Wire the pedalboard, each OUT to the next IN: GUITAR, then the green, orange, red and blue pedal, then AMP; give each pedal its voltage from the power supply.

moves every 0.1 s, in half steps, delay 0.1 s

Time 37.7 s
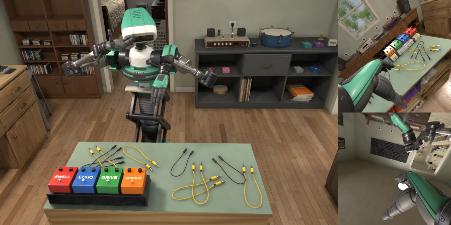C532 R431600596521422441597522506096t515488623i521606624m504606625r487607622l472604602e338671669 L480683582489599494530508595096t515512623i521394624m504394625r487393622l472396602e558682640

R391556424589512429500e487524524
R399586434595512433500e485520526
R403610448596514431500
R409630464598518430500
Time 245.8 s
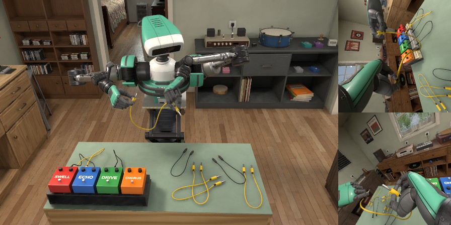C532 R459657526589544495495500400003t518533607i519556608m507545563r490543556l478542551e366663615 L507661524523577440593500536002t515465624i516442625m506455563r490458556l478458551e592630597

R498530501501500504500 L542446512467532492500
R498524501 L532458510474526494500
R498516501 L523472509480520496500
R497508500 L512486505
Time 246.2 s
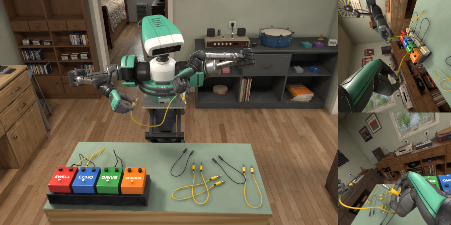C532 R459663526589546495495500400003t518533607i519556608m507545563r490543556l478542551e365664616 L515650526512560421599500515002t515465624i516442625m506455563r490458556l478458551e603638607

L503494500497502500500
R500500500 L499500498500500500500
R500500500
hold
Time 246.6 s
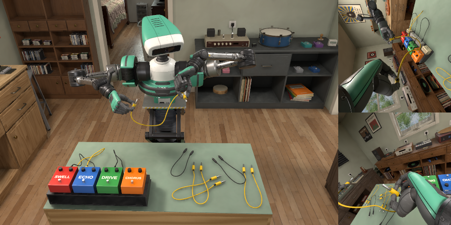C532 R459664526589546495495500400003t518533607i519556608m507545563r490543556l478542551e365664617 L516649526510557419599500512002t515465624i516442625m506455563r490458556l478458551e605640608

R500500500498500501500
hold
hold
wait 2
R501498502
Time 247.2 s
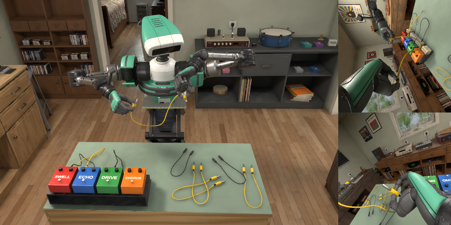C532 R459664526588547495495500400003t518533607i519556608m507545563r490543556l478542551e365664617 L516649526510557419599500512002t515465624i516442625m506455563r490458556l478458551e605640608

B501501500
B505506500
B513516501
B521525501
L512504490 B524528501
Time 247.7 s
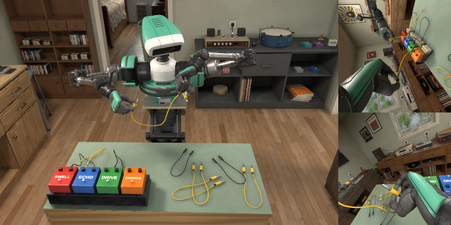C532 R460663525589546495495499400003t518533607i519556608m507545563r490543556l478542551e368664614 L517648525511557418599499513002t515465624i516442625m506455563r490458556l478458551e608640606

B519523500
B510512500
hold
hold
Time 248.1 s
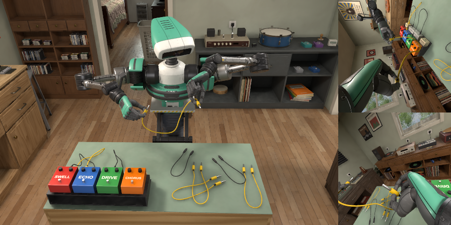C532 R473664513588547496495500400003t518533607i519556608m507545563r490543556l478542551e377664605 L530650513510558419599501513002t515465624i516442625m506455563r490458556l478458551e616640598

hold
hold
hold
hold
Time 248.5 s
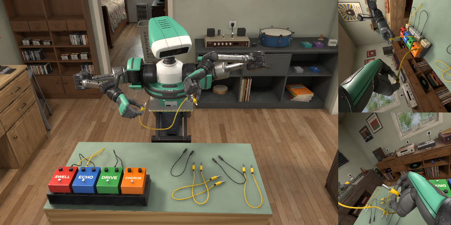C532 R470663516588546495495499400003t518533607i519556608m507545563r490543556l478542551e377664606 L527648516510557419599500513002t515465624i516442625m506455563r490458556l478458551e616640598

hold
hold
hold
hold
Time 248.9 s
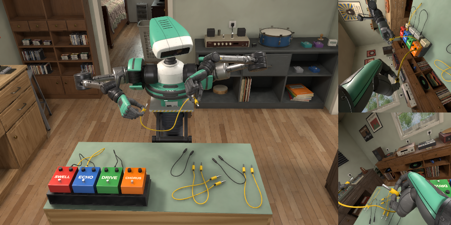C532 R470663515588546495495500400003t518533607i519556608m507545563r490543556l478542551e377664606 L527648516510557419599500513002t515465624i516442625m506455563r490458556l478458551e616640598

hold
hold
hold
hold
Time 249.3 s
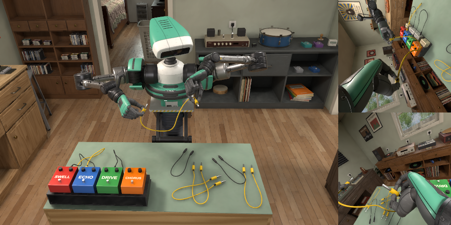C532 R471664515588547495495500400003t518533607i519556608m507545563r490543556l478542551e377664606 L528649515510557419599500513002t515465624i516442625m506455563r490458556l478458551e616640598

hold
hold
hold
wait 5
R491506502502508506500 L486516502500502500500
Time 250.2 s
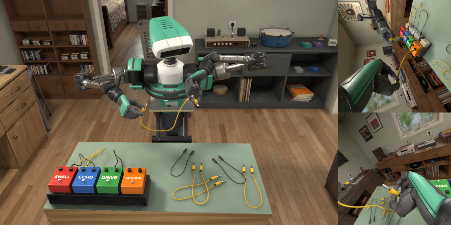C532 R471664515588547495495500400003t518533607i519556608m507545563r490543556l478542551e377664606 L527649515510557419599500513002t515465624i516442625m506455563r490458556l478458551e616640598

R480512504504516515500 L467534502
R467518504508524522500 L451554505500504500500
R457524505512530527500 L441568505501506502500
R453528503516536528500 L431582506503506500500e471492459
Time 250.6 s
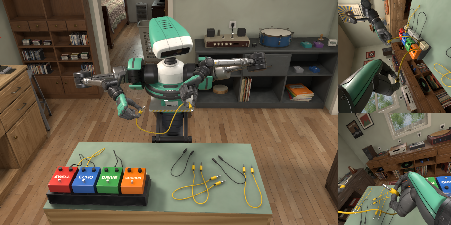C532 R465667516581557486481503402003t518533607i519556608m507545563r490543556l478542551e376663608 L520657516509558419599500510002t515465624i516442625m506455563r490458556l478458551e614639595

R450532503520540530500t501506496 L426588505502506499500e461490451
R449532502523542530500 L424588507500508500500e455500444
R449534502525542529500 L423590505501508502500e451508439
R450534500528540526500 L423588508501508502500
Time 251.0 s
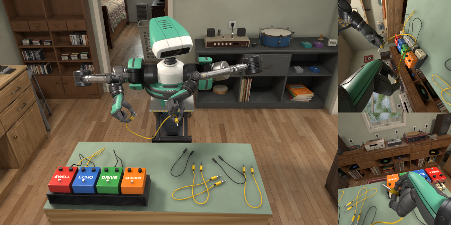C532 R454675515561575475452510413003t518533606i519556608m507545563r490543556l478542551e377661608 L504676517505559419600500506002t515465624i516442625m506455563r490458556l478458551e607638584

R449536499531540524500 L423586508501506502500
R450534500532540522500 L421586506501506502500
R449534502534540518500 L420588505501508502500
R448536500536540514500 L420588505500508500500
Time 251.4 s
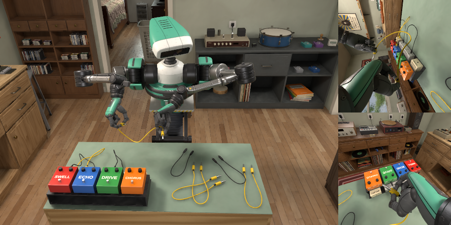C532 R442683515541589478427517434003t518533606i519556608m507545563r490543556l478542551e380658601 L487695518501560420600500501002t515465624i516442625m506455563r490458556l478458551e594643570

R448536500537540513500 L420586505500508500500e423556450
R449540499537540510500e523490465 L422590504500506500500e427560457
R449544496536538506500e522492468 L428596501501506502500e429566466
R457550487530532501500 L441602492501506502500e438574477
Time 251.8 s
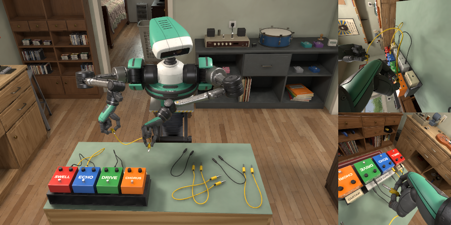C532 R429692515529596494409525467003t518533606i519556608m507545563r490543556l478542551e385656592 L468717519497561421600500496001t515465624i516442625m506455563r490458556l478458551e574659558

R471558478521522500500 L459606482e451578486
R484556472511512501500 L478596471e469574495
R494550471 L493578464e483558499
R499536477 L500550460e490534501
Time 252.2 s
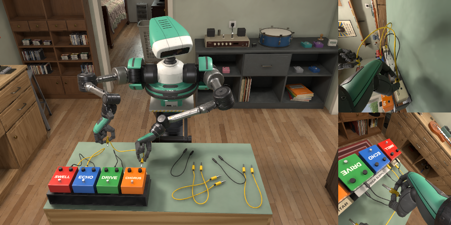C532 R424704510528596501406528480003t518533606i519556608m507545563r490543556l478542551e389659587 L462737514495561421600500494001t515465624i516442625m506455563r490458556l478458551e566673556

R501522486 L501522465
R500510494 L502504477
hold
hold
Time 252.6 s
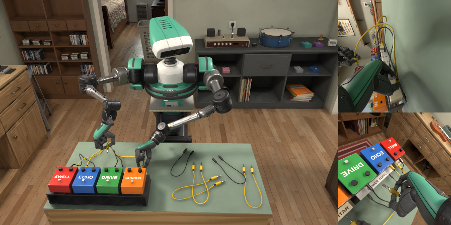C532 R424707508528596500406528480003t518533606i519556608m507545563r490543556l478542551e390660586 L462740509495561421600500494001t515465624i516442625m506455563r490458556l478458551e565675556

hold
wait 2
L497496497497502500500
L496496493494504500500
R500500500 L495496491
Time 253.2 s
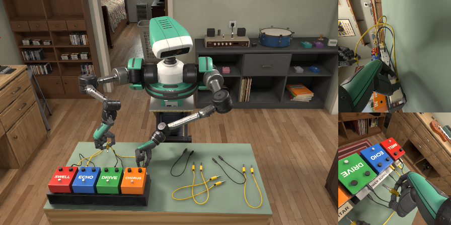C532 R424707508528596500406528480003t518533606i519556608m507545563r490543556l478542551e389660586 L462740509494560420600500493001t515465624i516442625m506455563r490458556l478458551e565675556

L497498490
L498498488498500501500
L499500490
L500500494
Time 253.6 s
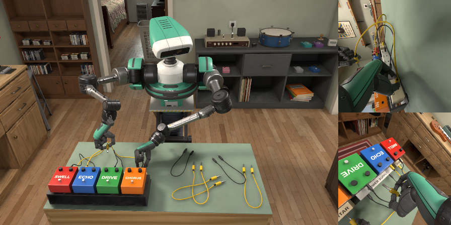C532 R424708508528596500406528480003t518533606i519556608m507545563r490543556l478542551e389660586 L461739506494559419600500492001t515465624i516442625m506455563r490458556l478458551e564676556

hold
hold
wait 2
L498498501
hold
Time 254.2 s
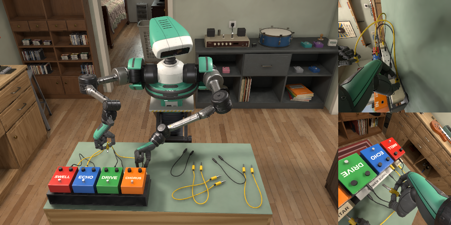C532 R424707508528596500406528480003t518533606i519556608m507545563r490543556l478542551e389660586 L461739506494559419600500492001t515465624i516442625m506455563r490458556l478458551e564676556

hold
hold
L500500494500502500500t502480492i503518493r499499500
L501498486t502478491i504520492
L502496480t502477491
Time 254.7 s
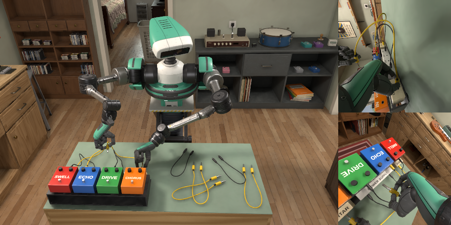C532 R424707508528596500406528480003t518533606i519556608m507545563r490543556l478542551e389660586 L461739505493559419600500492001t515465624i516442625m506455563r490458556l478458551e564675556

L500496479t502479492i503521491
L499498474i498522490
R499500498 L498502473i493522490
L498504473i489516492
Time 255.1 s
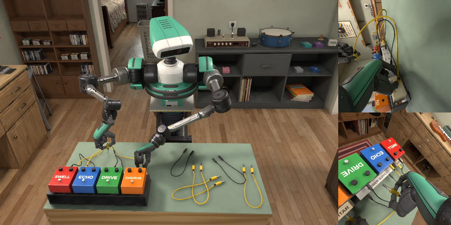C532 R424707508528596500406528480003t518533606i519556608m507545563r490543556l478542551e389660586 L461738501493559419600500491000t510458621i528445625m506455563r490457556l478458551e563675555

L499504472
L505508478500500500500i501517492
hold
Lt505508504i499493502m500501512r501503510l501503509
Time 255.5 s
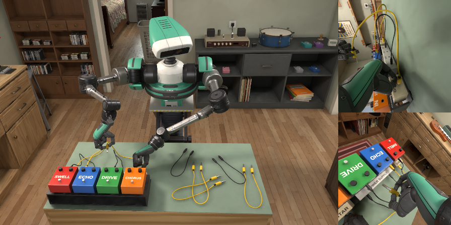C532 R424707508528596500406528480003t518533606i519556608m507545563r490543556l478542551e389660586 L460739498492558419600500491000t510453620i517448623m506455563r490457556l478458551e562675555

Lt505506504
Lt505504504
Lt504508504
Lt505522503i499494500
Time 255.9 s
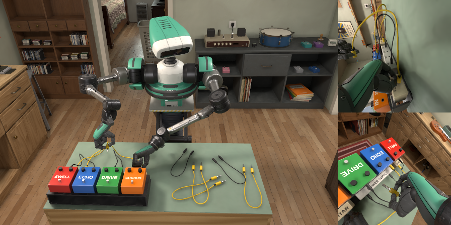C532 R424707508528596500406528480003t518533606i519556608m507545563r490543556l478542551e389660586 L460738498492558419600501491000t511453622i516441625m506456574r491460566l479461560e562675555

Lt506530502i499491500
Lt507532502
Lt506527501
Rt499506496 Lt502514500
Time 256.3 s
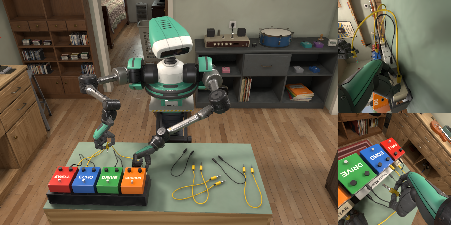C532 R424707508528596500406528480003t518533606i519556608m507545563r490543556l478542551e389660586 L461739497493558419600500491017t517476624i515434625m506456575r491460566l479461560e562675555

Lt499501500
Lt497490501i500499500
Lt497487501
Lt497492500
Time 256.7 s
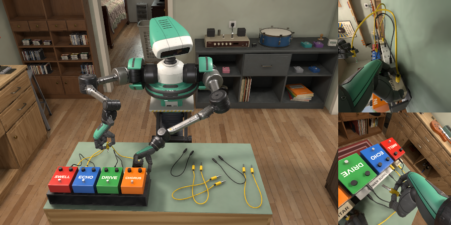C532 R424707508528596500406528480002t517534606i519557608m507545563r490543556l478542551e389660586 L461739497493558419600500491027t517486624i515432625m506456575r491460566l479461560e562675555

Lt499490499i501508499m500500498r500500499l500500499
Lt500482497i502517496m500500497r500500497l501500497
Lt500476494i502521493m500500497
L494500502m500500497r500500497l501500497
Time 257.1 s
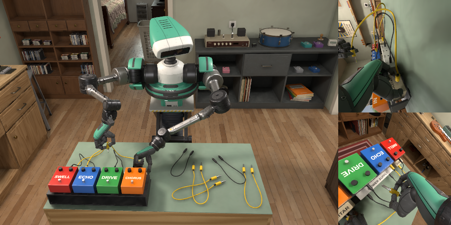C532 R424707508528596500406528480002t517534606i519557608m507545563r490543556l478542551e389660586 L461739497493558419600500492021t517483625i517439624m506456573r491460565l479461559e562675555

L494500505i502513495m500500497r500500497l501500497
L494500508m500500497
L495500512m500500497r499500497l500500498
L496498514m500500497r499500497l500500498
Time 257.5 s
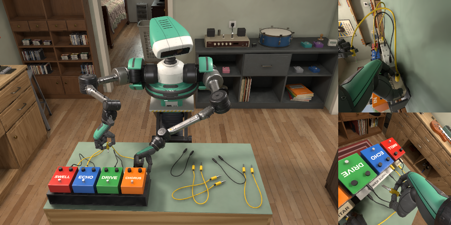C532 R424707508528596500406528480002t517534606i519557608m507545563r490543556l478542551e389660586 L462739497494558419600500492019t517483624i516441623m506456569r491460561l480461555e562675555

L496498517
L494498518t499498500i499491502m500501500r500499500l500499500
L493498519t499491500i499489502m500501507r500499505l500500504
Lt499489500i499489502r500500505
